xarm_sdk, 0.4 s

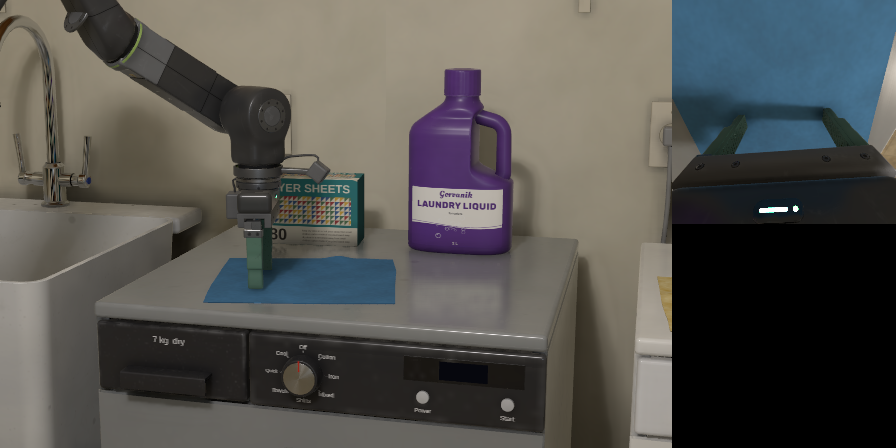R 460 472 866, 0 0 -100, 22 -98 0, 100. Camera 984 -994 1248, -27 94 -20, 96 27 0
arm.set_servo_cartesian([459.8, 472.0, 865.6, 180.0, -0.2, 12.5])
arm.set_gripper_position(773)

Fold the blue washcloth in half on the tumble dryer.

arm.set_servo_cartesian([488.1, 507.9, 897.6, 179.5, -4.3, 12.5])
arm.set_gripper_position(564)
